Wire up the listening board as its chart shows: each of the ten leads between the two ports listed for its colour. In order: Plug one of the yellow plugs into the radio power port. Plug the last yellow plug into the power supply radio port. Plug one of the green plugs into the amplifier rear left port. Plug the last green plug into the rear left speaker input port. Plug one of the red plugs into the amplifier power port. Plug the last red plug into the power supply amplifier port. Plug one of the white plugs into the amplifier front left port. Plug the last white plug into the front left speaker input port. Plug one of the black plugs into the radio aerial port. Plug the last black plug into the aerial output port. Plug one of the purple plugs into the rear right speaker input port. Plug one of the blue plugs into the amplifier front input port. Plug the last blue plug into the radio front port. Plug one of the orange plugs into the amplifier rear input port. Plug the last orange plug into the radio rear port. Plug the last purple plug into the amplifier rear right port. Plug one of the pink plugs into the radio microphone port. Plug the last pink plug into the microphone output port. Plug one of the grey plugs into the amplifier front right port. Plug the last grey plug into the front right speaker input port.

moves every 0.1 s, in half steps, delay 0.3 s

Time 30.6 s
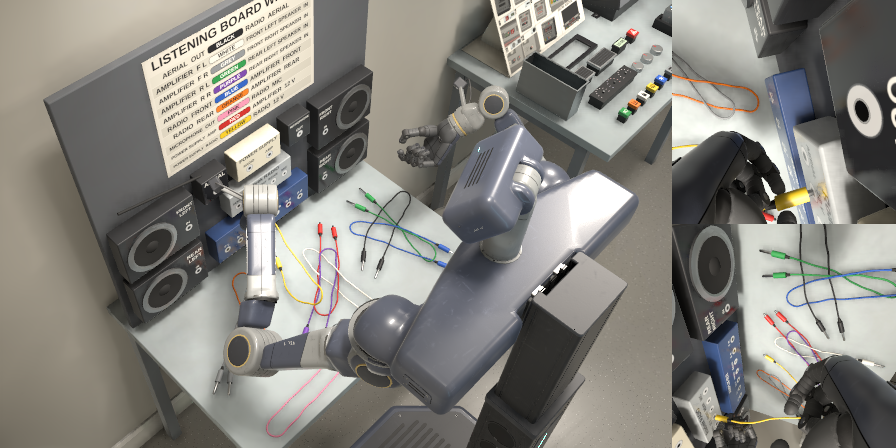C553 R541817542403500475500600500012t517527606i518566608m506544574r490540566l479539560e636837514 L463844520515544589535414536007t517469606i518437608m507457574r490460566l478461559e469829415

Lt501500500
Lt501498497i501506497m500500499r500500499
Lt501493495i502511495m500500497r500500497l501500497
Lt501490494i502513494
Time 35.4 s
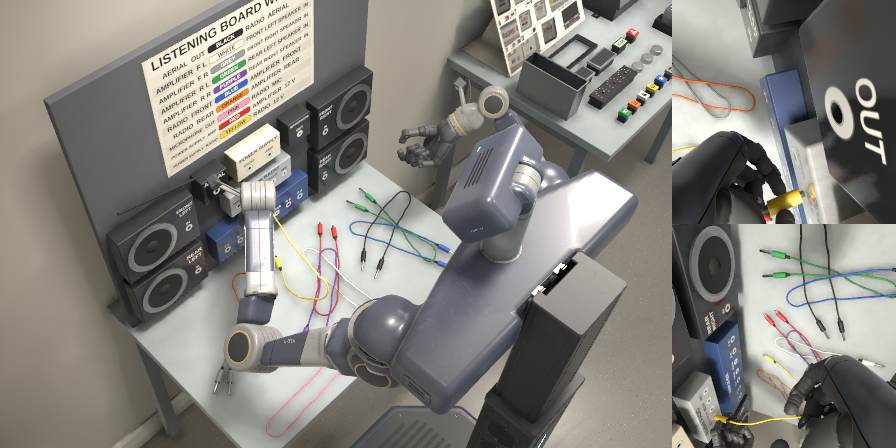C553 R541817542403500475500600500012t517527606i518566608m506544574r490540566l479539560e636837514 L462844522515544589535414536006t516468606i518438609m507455563r490457556l478458551e469828416

L505500491
L505500489i499499500m500500501
L505500489t501500500i500499499m500501505r500500503l500501501
Lt501501500i500500499m500501506r500503506l501502505
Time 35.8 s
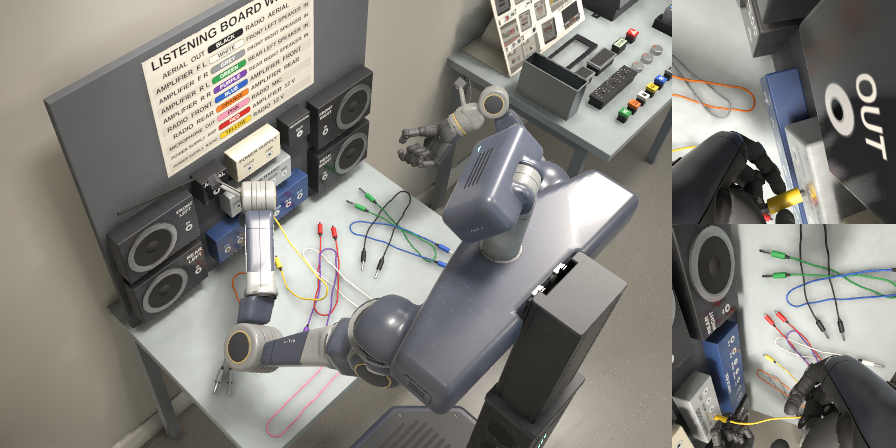C553 R541817542403500475500600500012t517527606i518566608m506544574r490540566l479539560e636837514 L462844522516544589535414536006t516467606i518438609m507455563r490457556l478458551e469828416

Lm500500506r500501504l500501504
L502498498m499500506r500502505l501501506
Lm499500505r500501505
Lm500500502r500501503l501501503
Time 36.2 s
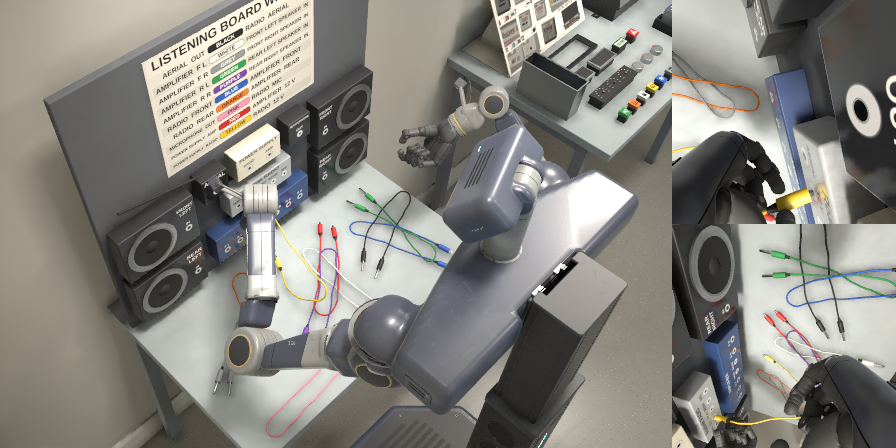C553 R541817542403500475500600500012t517527606i518566608m506544574r490540566l479539560e636837514 L463844520515544589535414537006t517468606i518437608m507456567r490458559l478459553e470829415

Lm500500502r500500502
Lt501496501i501505500l500500501
hold
Lt500496500i500505500
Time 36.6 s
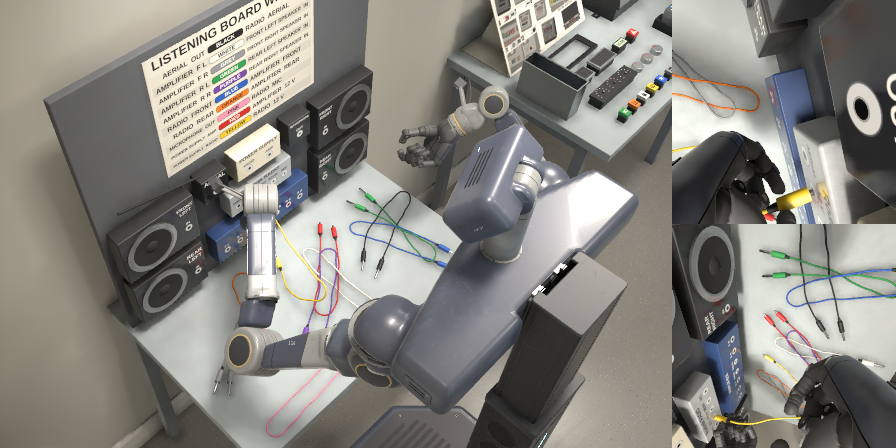C553 R541817542403500475500600500012t517527606i518566608m506544574r490540566l479539560e636837514 L463844520515544589535414537007t517468606i518437608m506456573r490460565l479461559e470829415

Lt500499500i499500500
Lt500496497i501506497m500500499r500500499l501500499
Lt501490493i502512492m500500497r500500497l501500497
Lt502485490i504516489
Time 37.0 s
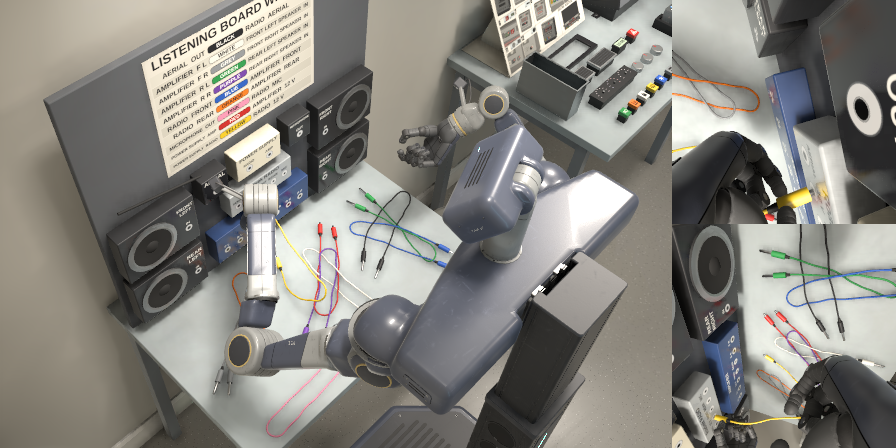C553 R541817542403500475500600500012t517527606i518566608m506544574r490540566l479539560e636837514 L463844520515544589535414537001t517465607i518441609m506457574r490460566l478461560e470829415

Lm500500497r500500497l501500497
Lt502488494i503514493m500500497r500500497
Lt501493496i502510495m500500497l500500498
Lt501494497i502509496m500500497r500500497l500500498
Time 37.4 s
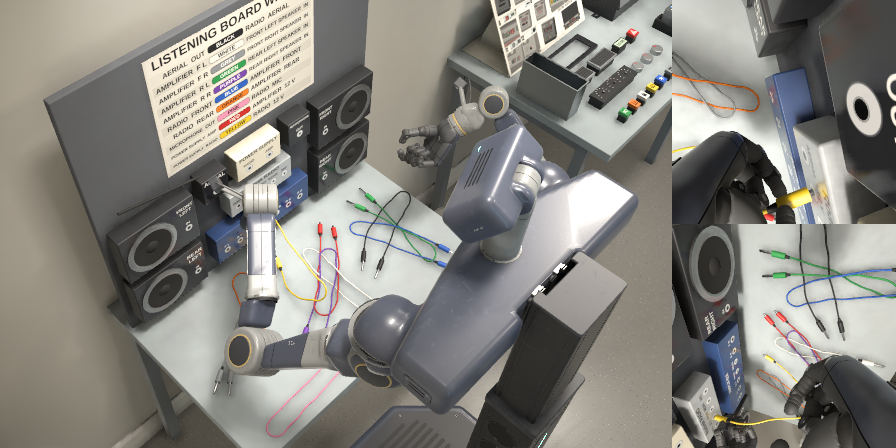C553 R541817542403500475500600500012t517527606i518566608m506544574r490540566l479539560e636837514 L463844520515544589535414537000t518464606i518442608m506457571r490460563l479461557e470829415

Lm500500497l500500498
Lm500500497r500499497l500499498
L500498498500500500500m500500497l500499498
Lr500499498
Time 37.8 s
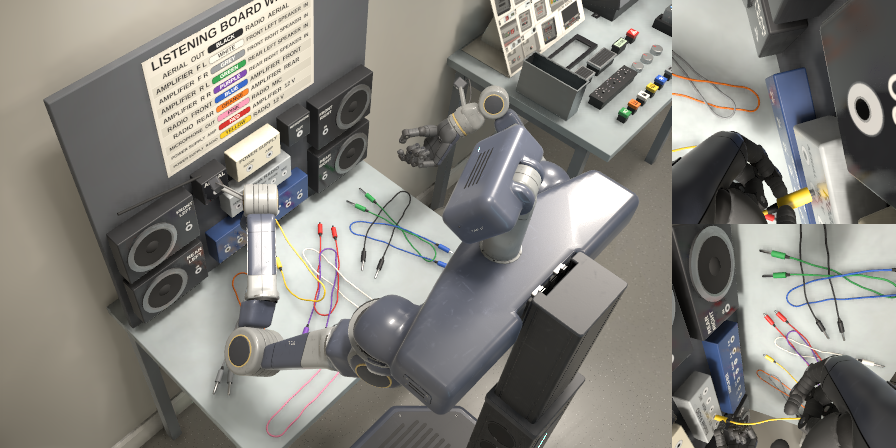C553 R541817542403500475500600500012t517527606i518566608m506544574r490540566l479539560e636837514 L463844520516544589535414537000t518465606i519442608m506456567r490460560l479461554e470829415

L498498500i501508495m500499498r500499499l500499499
L494498503l500499499
L495496505t500492496i501509495m500499499r500499499l500499499e495488505
L493492505t501490495i502511494r500499499
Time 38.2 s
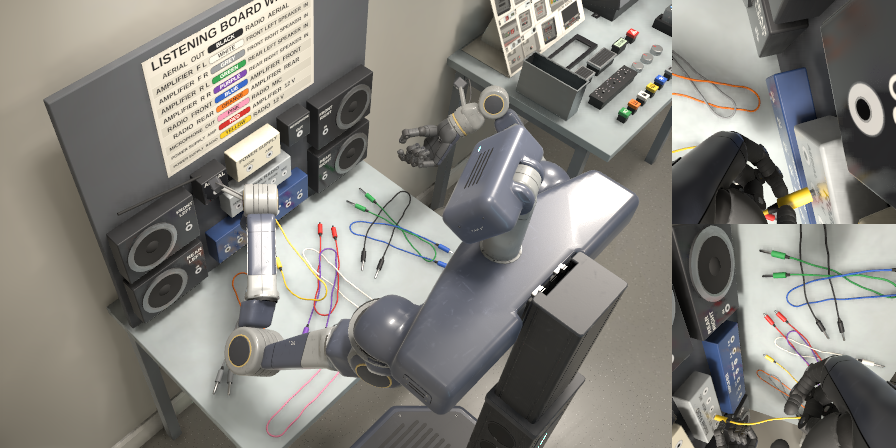C553 R541817542403500475500600500012t517527606i518566608m506544574r490540566l479539560e636837514 L463844520516544588535414537001t518465606i519442608m506456564r490459557l478460552e470829415

L490490503t502489494i503512492r499498499
L490490501t502487493i503514491
L490492501t503486492i504516490
L490492503t503484491i504517488
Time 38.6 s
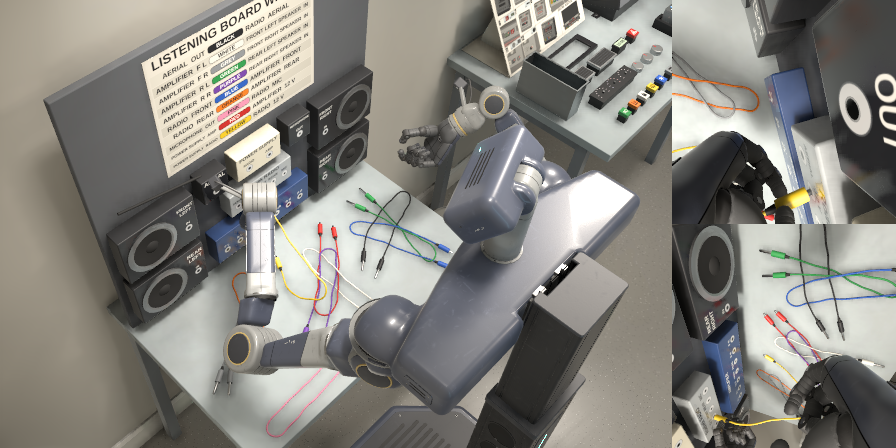C553 R541817541403500475500600500012t517527606i518566608m506544574r490540566l479539560e636837514 L463843521516544588535414537001t517465606i518442608m506455563r490458556l478458551e469828415

L491494507t503483490i504518488
L495498513
L495500513
L495498511
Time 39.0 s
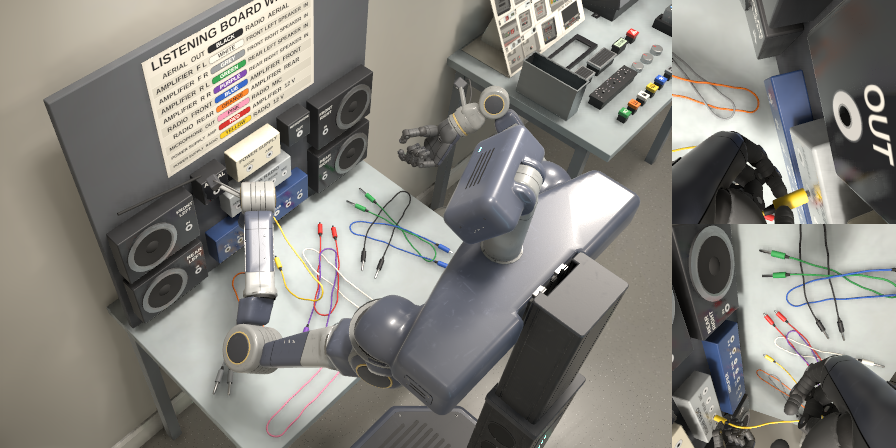C553 R541817541403500475500600500012t517527606i518566608m506544574r490540566l479539560e636837514 L462843521516545588535414537001t516464606i518442608m506455563r489457556l478458551e469827416

L491496509
L489492507
L487492506
L487492508
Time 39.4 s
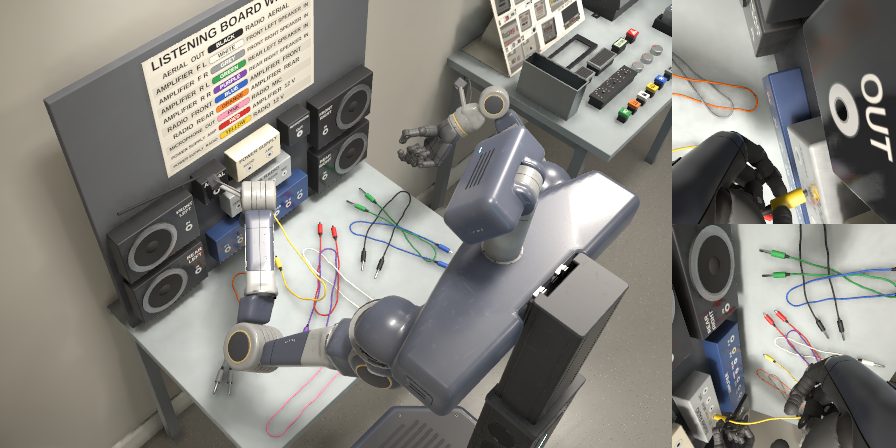C553 R541817541403500475500600500012t517527606i518566608m506544574r490540566l479539560e636837514 L462844522516544588534414537000t515464605i518442608m506455563r489457556l478458551e469827417

L487492508
hold
hold
hold
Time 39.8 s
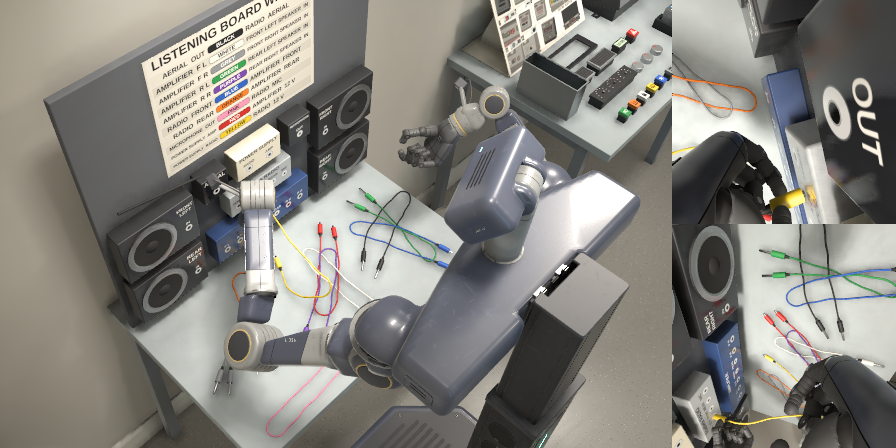C553 R541817541403500475500600500012t517527606i518566608m506544574r490540566l479539560e636837514 L461844522516544588534414537000t515463605i518442608m506455563r489457556l478458551e469827417

hold
hold
hold
hold
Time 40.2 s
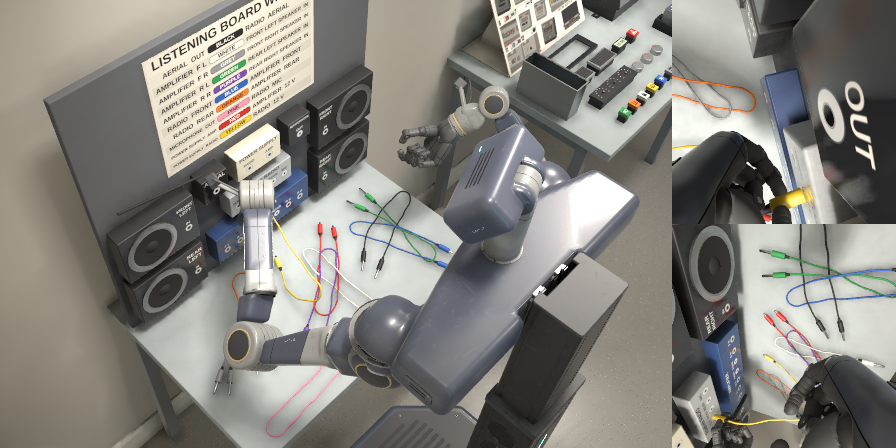C553 R541817541403500475500600500012t517527606i518566608m506544574r490540566l479539560e636837514 L461844522516544588534414537000t515463605i518442609m506455563r489457556l478458551e469827417

hold
hold
hold
L489492505
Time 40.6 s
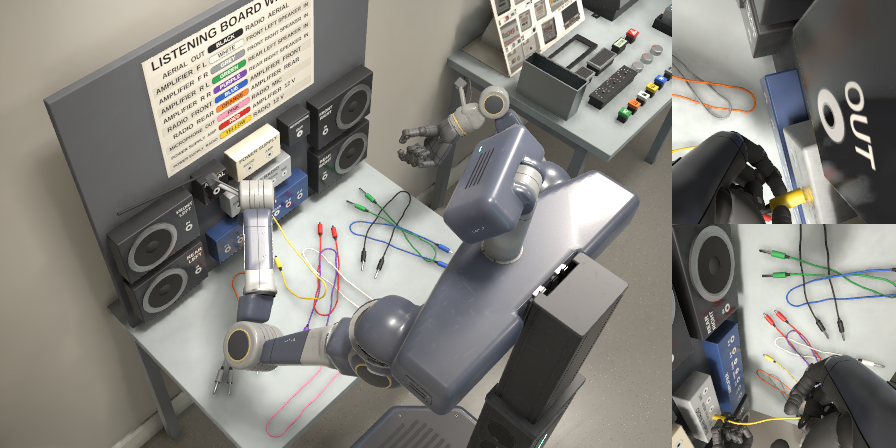C553 R541817541403500475500600500012t517527606i518566608m506544574r490540566l479539560e636837514 L461844522516544588534414537000t515463605i518442609m506455563r489457556l478458551e469827417

L487492506
L485490508
L487488510
L485486508
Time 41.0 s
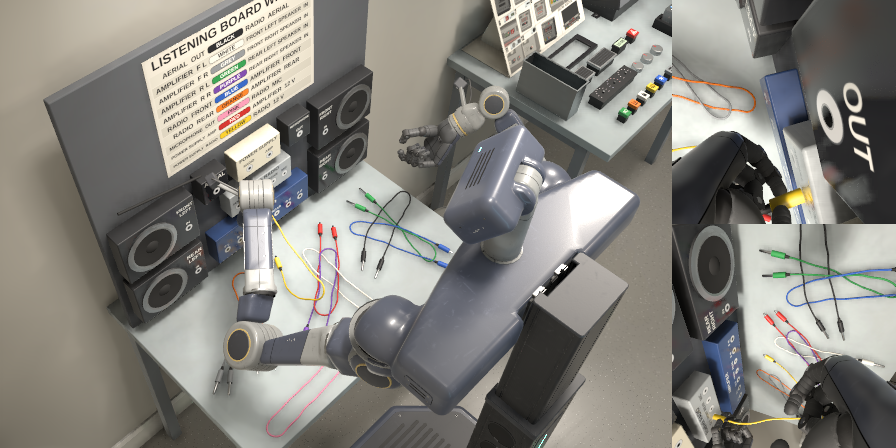C553 R541817541403500475500600500012t517527606i518566608m506544574r490540566l479539560e636837514 L461844522516545588534414537000t515463605i518442609m506455563r489457556l478458551e469827417

L485486506502500502500
L483486506
L485488508
L487492510
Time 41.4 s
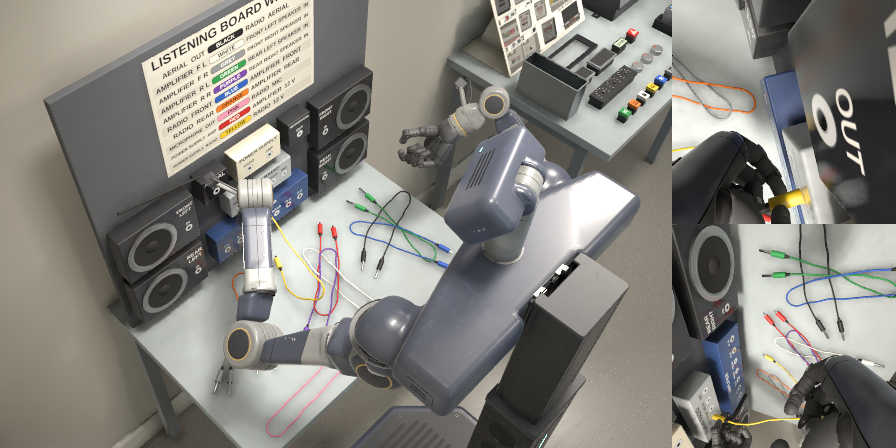C553 R541817541403500475500600500012t517527606i518566608m506544574r490540566l479539560e636837514 L461843522517545588534414538000t514463605i518441609m506455563r489457556l478458551e469826417

L491494513
L491494513
L491494513
L489494511
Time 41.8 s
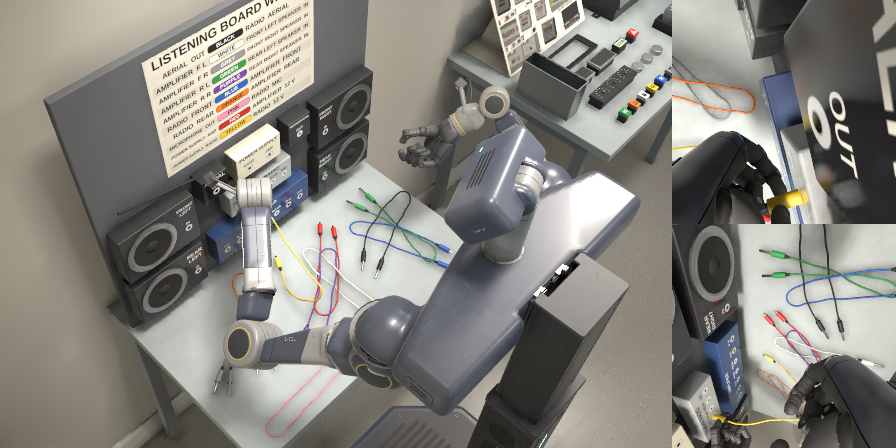C553 R541817541403500475500600500012t517527606i518566608m506544574r490540566l479539560e636837514 L460843523516545588534414538000t514463604i518441609m506455563r489457556l478458551e469826418

L487492510500500502500
hold
hold
L487494510
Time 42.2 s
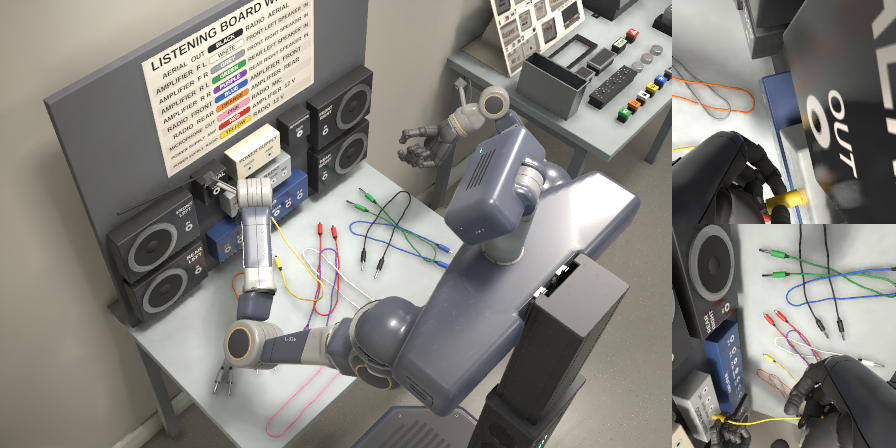C553 R541817541403500475500600500012t517527606i518566608m506544574r490540566l479539560e636837514 L460843523516545588534414538000t514463604i518441609m506455563r489457556l478458551e469826418

hold
hold
hold
L493494505
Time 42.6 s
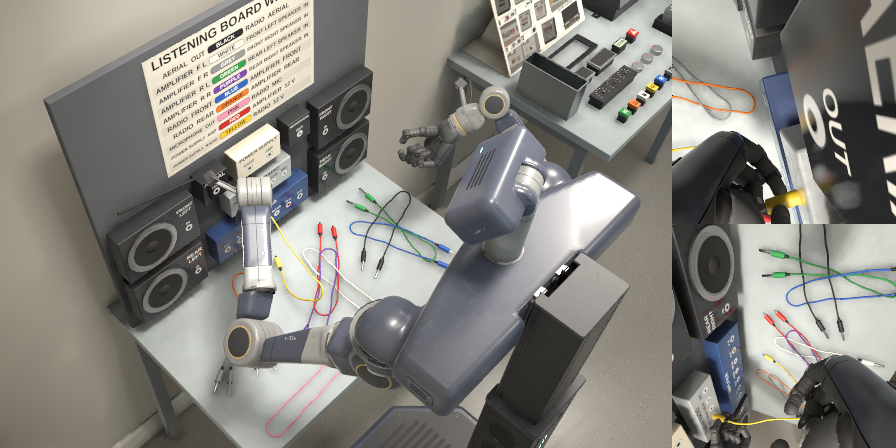C553 R541817541403500475500600500012t517527606i518566608m506544574r490540566l479539560e636837514 L460843523516546588534414538000t514463604i518441609m506455563r489457556l478458551e469826418

L496496500
L502498498
L505498493
L505498493
hold
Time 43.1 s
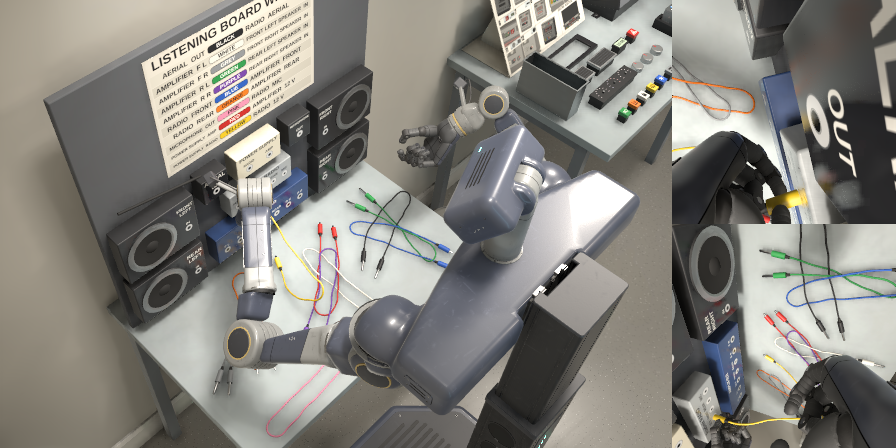C553 R540817542403500475500600500012t517527606i518566608m506544574r490540566l479539560e636837514 L461844523516545588534414538000t515463605i518441609m506455563r489457556l478458551e469827418

Lt503488494i503515491
hold
Lt503487493i503516490
Lt502492496i502511493m500500502r500501502l500501501
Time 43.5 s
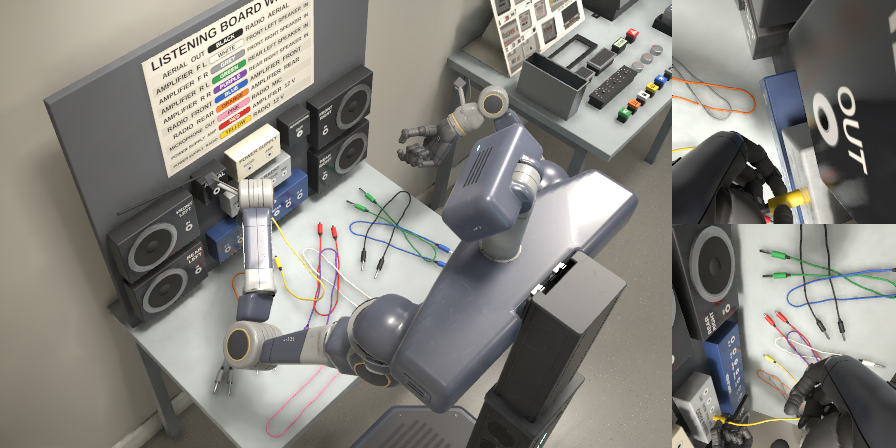C553 R540817542403500475500600500012t517527606i518566608m506544574r490540566l479539560e636837514 L461844522516545588535414538000t516463605i518442609m506455563r489457556l478458551e469827417

Lt501501500i500500497m500500506r500501504l500501503
Lt501507501i499493499m500501510r501503507l501503506
Lt500509502i498492499m500501508r500502507l501502507
Lt500508502i498492500m500501505r500501505
